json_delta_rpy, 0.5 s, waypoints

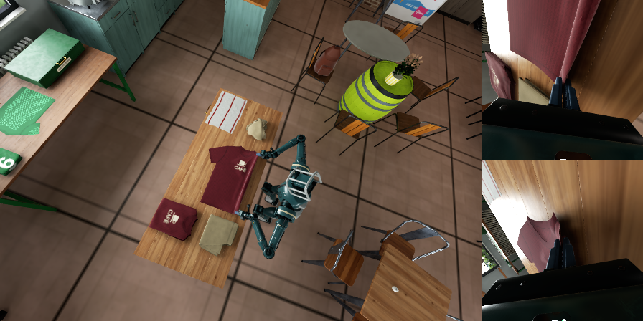R 438 -292 834, 64 2 -77, -77 -5 -64, 4. L 404 335 831, 64 2 -77, -76 -5 -64, 4. Base. Camera 549 603 2724, 1 -37 -93, -91 -39 15

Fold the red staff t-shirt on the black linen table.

{"right": {"position": {"x": -25.8, "y": -4.5, "z": -19.0}, "rotation": {"roll": 0.0, "pitch": -1.5, "yaw": 0.0}, "grip": 0.01}, "left": {"position": {"x": -26.0, "y": -0.5, "z": -17.0}, "rotation": {"roll": 0.0, "pitch": -1.7, "yaw": 0.0}, "grip": 0.02}, "base": {"forward": -0.1, "left": -0.2, "turn_left": 0.0}}
